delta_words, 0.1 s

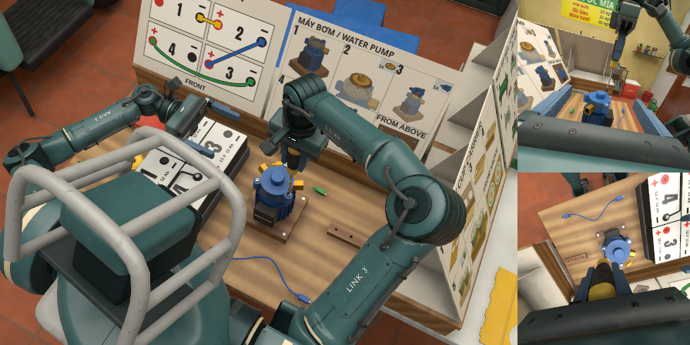R 101 853 553, 0 100 -1, -85 0 53, 29. L -54 919 667, 88 0 -47, -47 0 -88, 110. Base. Camera 1163, 3 85 52, 100 -3 0

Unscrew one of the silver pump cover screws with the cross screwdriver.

R down 3 close 29 L tipaway 0
